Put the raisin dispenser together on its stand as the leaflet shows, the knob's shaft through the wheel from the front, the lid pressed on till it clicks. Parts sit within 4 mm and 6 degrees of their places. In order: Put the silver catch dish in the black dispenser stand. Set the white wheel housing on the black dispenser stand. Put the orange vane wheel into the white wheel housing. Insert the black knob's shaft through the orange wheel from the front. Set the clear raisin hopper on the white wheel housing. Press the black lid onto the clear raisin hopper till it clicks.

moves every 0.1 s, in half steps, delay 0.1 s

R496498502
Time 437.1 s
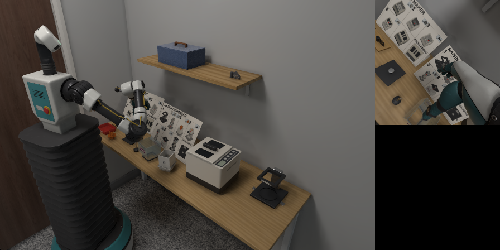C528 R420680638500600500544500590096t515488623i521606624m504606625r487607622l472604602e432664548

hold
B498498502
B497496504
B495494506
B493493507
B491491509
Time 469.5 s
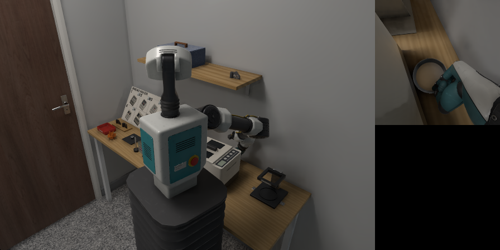C528 R570751593466587464493536593000t521544580i518547624m506544574r490540567l478539560e586647527

R544494461504498500500
R535494467505486496500
R526494475504476494500
R518494481505468491500
R512492484504462489500
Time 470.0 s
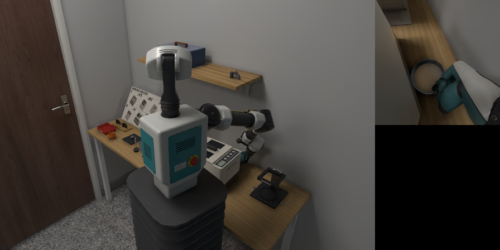C528 R581751585469589466487532594000t521544580i518547624m506544574r490540567l478539560e588639528

R512492484505460487500
R511492484505460487500
R510492487505462487500
R508492488503462488500
R507494490503460488500
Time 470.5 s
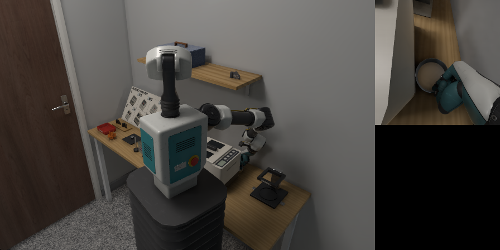C528 R585751582488592463464530588000t521544580i518547624m506544574r490540567l478539560e588637529

R504494489504460489500
R504494489504460489500
R504494489503460488500
R504496489503460488500
R506496489503460488500
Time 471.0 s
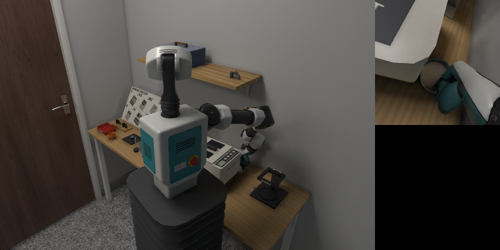C528 R588751580511594466438533571000t521544580i518547624m506544574r490540567l478539560e588635530

R507494486501462488500
R511494484499462487500
R513494481495462485500
R514494478490464483500
R518494477487470482500
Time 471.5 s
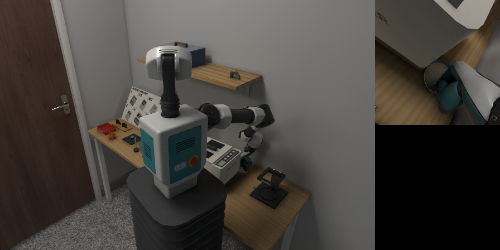C528 R591751577528592472423539551000t521544580i518547624m506544574r490540567l478539560e588634531

R521494478485478481500
R520492480482488480500
R512488488483494481500
R495480502486496482500
R480472518489496485500
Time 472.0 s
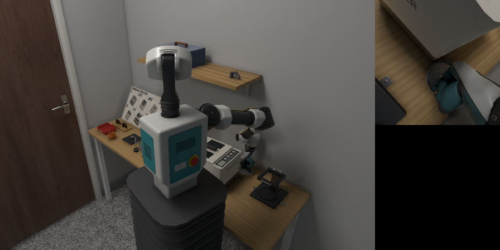C528 R597749573548581466424557531000t521544580i518547624m506544574r490540567l478539560e588638529

R468468525490498487500
R469468525493498490500
R481478515495500494500
R492486506498500496500
hold
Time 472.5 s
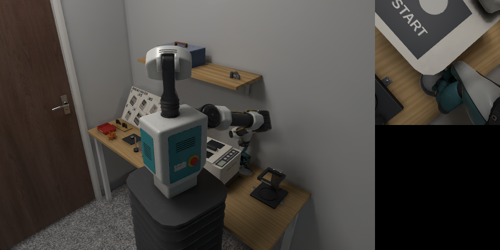C528 R592744578555575463429565525000t521544580i518547624m506544574r490540567l478539560e586641530

hold
hold
R484486518504496498500
R468478541507492497500
R447468568513490494500
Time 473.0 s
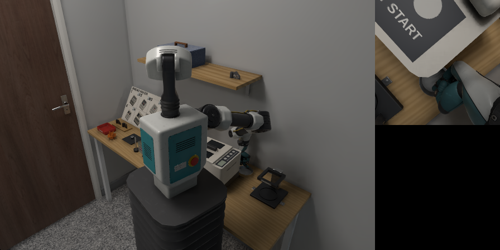C528 R591743579556574463429566525000t521544580i518547624m506544574r490540567l478539560e586641530

R436466581518490492500
R430462584521494488500
R435462575520496487500
R446458559519500483500
R453452547517500479500
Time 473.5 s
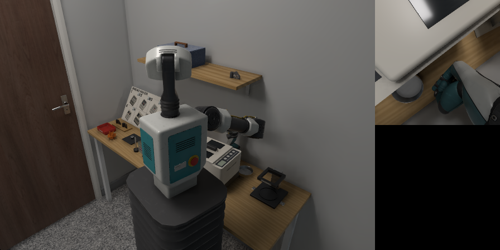C528 R577735599564574478433567531000t521544580i518547624m506544574r490540567l478539560e578655532

R461438539517502470500
R463422539518504466500
R466408533519508463500
R469400525521510464500
R471394518524512465500
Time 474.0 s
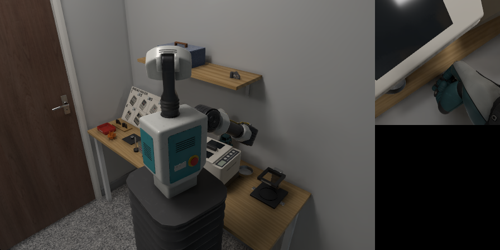C528 R568718609579559485452576544000t521544580i518547624m506544574r490540567l478539560e570663534

R472388515527512468500
R464384512530514474500
R453384508533512481500
R434394503536510493500
R419408499537506503500
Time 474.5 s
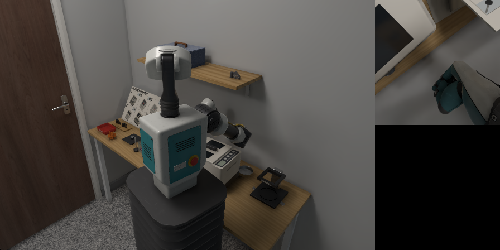C528 R560691612589545489473570566000t521544580i518547624m506544574r490540567l478539560e563667538

R403430498535502515500
R394446497532496523500
R389462497526494530500
R389472497524492533500
R390478499519492538500
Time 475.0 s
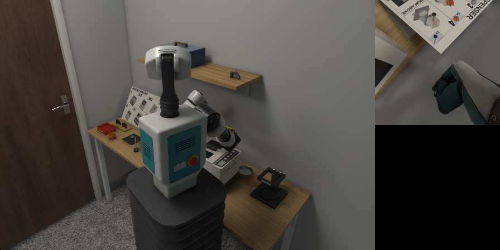C528 R536678612580560503463545581000t521544580i518547624m506544574r490540567l478539560e547676539

R391482501515490539500
R387484502512490541500
R383490502509490540500
R381496498505492540500
R381502494500490539500
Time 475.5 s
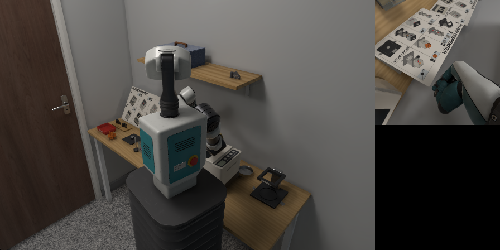C528 R509676614556582516446521582000t521544580i518547624m506544574r490540567l478539560e528682539

R382508491497490538500
R382514487496488539500
R384516482492488536500
R386516476492488536500
R384518475491490535500
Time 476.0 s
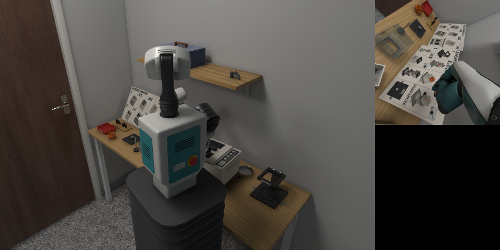C528 R480680611527595516435506576000t521544580i518547624m506544574r490540567l478539560e510685535

R385520473491490533500
R389518468490490531500
R399516464491490528500
R422512467493492523500
R442510473494494516500
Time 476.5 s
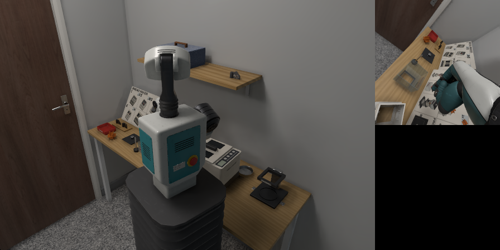C528 R453685604501600509429495571000t521544580i518547624m506544574r490540567l478539560e496686527

R468504483495496509500
R485500491
hold
hold
hold
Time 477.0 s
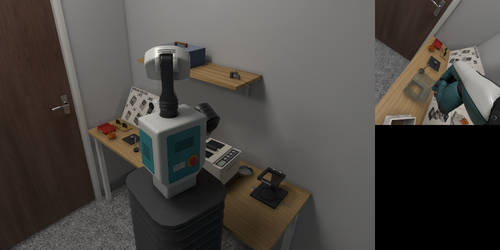C528 R447687602496600506428493569000t521544580i518547624m506544574r490540567l478539560e494687526

hold
hold
R501498497
hold
hold
R500496496
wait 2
B499501496
B496504483
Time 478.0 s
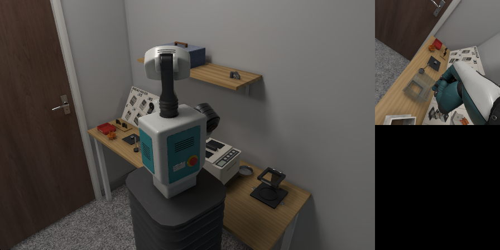C528 R447687602496600506428493569000t521544580i518547624m506544574r490540567l478539560e495687526

B491509465
B487513449
B485516438
B485518433
B485517436
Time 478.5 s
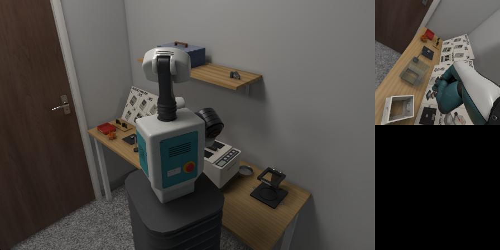C528 R469686597497600507440492580000t521544580i518547624m506544574r490540567l478539560e502687517

B487515444
B490511459
B495506477
B498502489
B499500487
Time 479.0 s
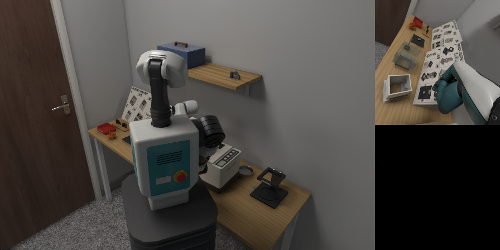C528 R488686590498600507453492588000t521544580i518547624m506544574r490540567l478539560e510687504

B498499476
B497499462
B496499451
B495500441
B494500432
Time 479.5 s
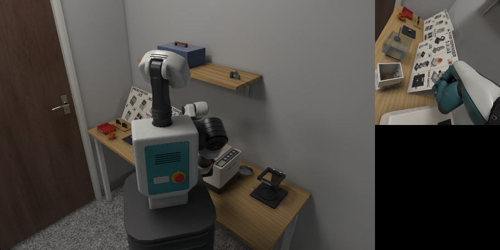C528 R506687588499600507464493593000t521544580i518547624m506544574r490540567l478539560e516687500

B494499426
B494499421
B494499419
B493500419
B493500422
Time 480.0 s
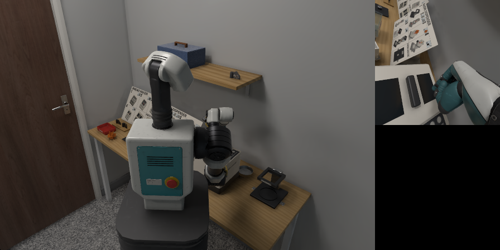C528 R545687572501600507490493599000t521544580i518547624m506544574r490540567l478539560e531687485

B494500428
B495499435
B496499442
B496499454
B497500466
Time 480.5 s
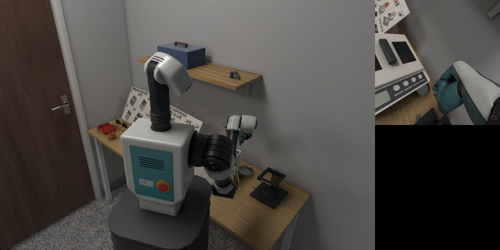C528 R574687550502600507514492599000t521544580i518547624m506544574r490540567l478539560e540687469

B498500479
hold
hold
hold
hold
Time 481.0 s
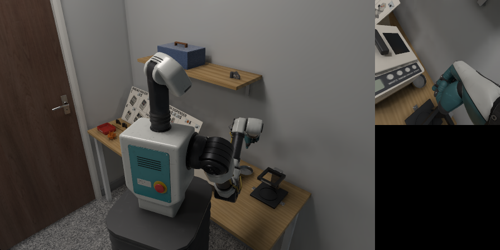C528 R580687545503600507519493598000t521544580i518547624m506544574r490540567l478539560e542687464

hold
hold
hold
R497506499e504510498
R497522499e504524498
R497542499e503542497
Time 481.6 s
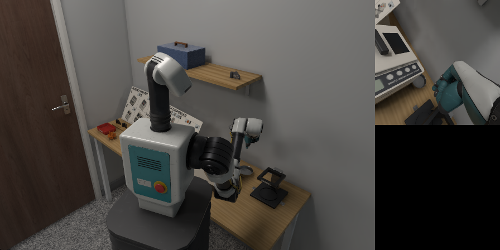C528 R580688545503600507519492598000t521544580i518547624m506544574r490540567l478539560e542687464

R497552499e503552497
R497556499e503556497
R497550499e502554499
R497544499500500500500e503552501
R497540499e503550503
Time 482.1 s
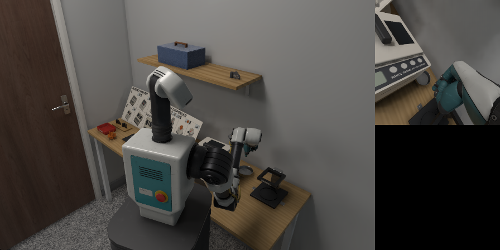C528 R580702545503600507519493598000t521544580i518547624m506544574r490540567l478539560e542701463

R497542499e505550502
R497540499e505550502
R497542499e503550503
R497538499e504550505
R497528499e507548510
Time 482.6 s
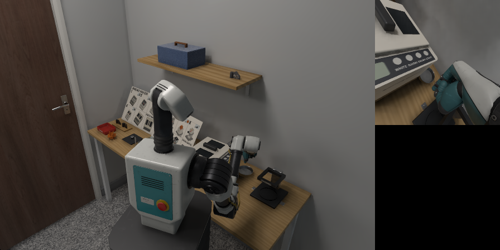C528 R580712545503600507519493598000t521544580i518547624m506544574r490540567l478539560e542711463

Re506530508
hold
hold
hold
hold
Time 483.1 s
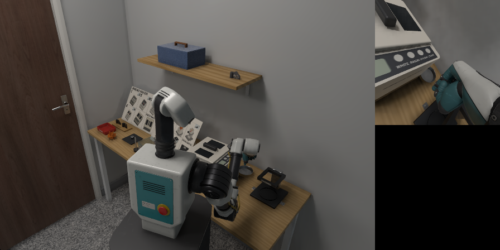C528 R580714545503600507519493598000t521544580i518547624m506544574r490540567l478539560e543717465

hold
R517508514497496497500
R537516529494492496500
R559530548493486494500
R565540561492482497500
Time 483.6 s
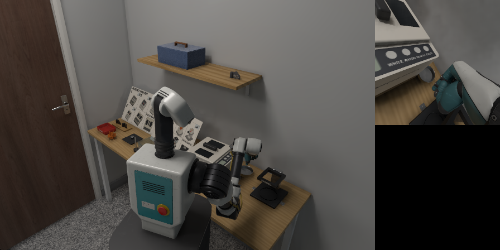C528 R586718549504600504514496599000t521544580i518547624m506544574r490540567l478539560e548714467

R559550574495476502500
R545554581498474510500
R525552574502478514500
R508548562505482515500
R494554551505484515500
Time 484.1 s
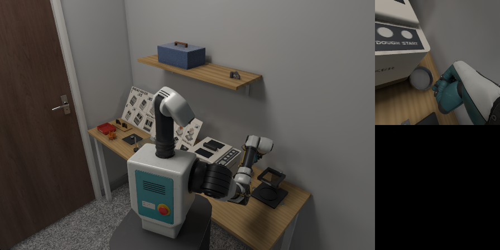C528 R596730567496600501497499600000t521544580i518547624m506544574r490540567l478539560e558702478

R486564541506486517500
R483562530503490516500
R481550517504492514500
R485528507
hold
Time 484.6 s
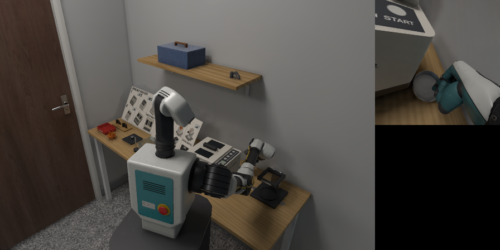C528 R593743573484599503488496599000t521544580i518547624m506544574r490540567l478539560e560696483

R495498498500500500500
hold
hold
R496512500501496493500
R494528501502490486500
